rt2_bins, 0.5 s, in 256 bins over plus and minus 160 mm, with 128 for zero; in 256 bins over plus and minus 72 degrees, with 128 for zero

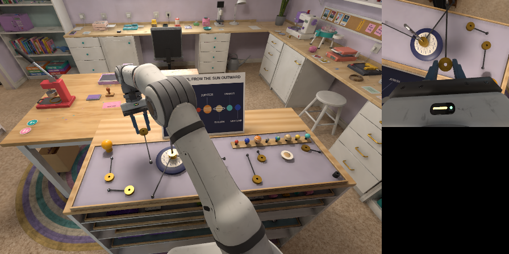R 570 274 147, -47 -16 -87, -33 95 0, 35. Base. Camera 7 141 658, 73 -8 -67, -11 -99 0

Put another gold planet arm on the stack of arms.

0 100 80 167 128 128 157 196 128 128 128
